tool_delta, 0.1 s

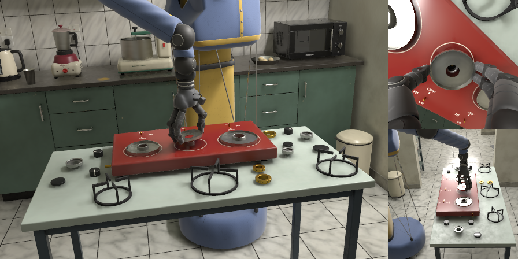R -44 527 1391, 1 100 1, -72 1 -69, 95, tips 0 -61 176, 15 55 178, -15 57 178. Base. Camera 632, -2 34 94, 100 5 0

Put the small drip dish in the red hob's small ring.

R501499504500500500485t500517499i500488500m500486500 B500500500
